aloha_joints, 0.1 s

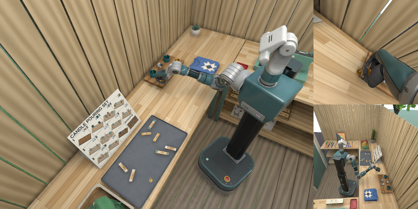R joints -27 24 65 112 23 -77 23, 199 -640 102, 5 -7 -100, 37 -92 8, 0, tips 17 37 106, 19 52 108, 7 43 72, -10 40 64, -22 39 57. Torso joints 696. Base. Camera 808 206 1187, -33 -51 -79, -79 61 -6
[-0.464, 0.419, 1.141, 1.956, 0.394, -1.344, 0.404, 0.00, 0.017, 0.037, 0.106, 0.019, 0.052, 0.108, 0.007, 0.043, 0.072, -0.010, 0.040, 0.064, -0.022, 0.039, 0.057, 0.696, 0.000, 0.000, 0.000]

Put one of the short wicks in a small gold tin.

[-0.489, 0.459, 1.228, 1.834, 0.438, -1.288, 0.346, 0.00, 0.018, 0.038, 0.106, 0.019, 0.051, 0.108, 0.006, 0.043, 0.071, -0.010, 0.040, 0.064, -0.021, 0.039, 0.058, 0.696, 0.000, 0.000, 0.000]
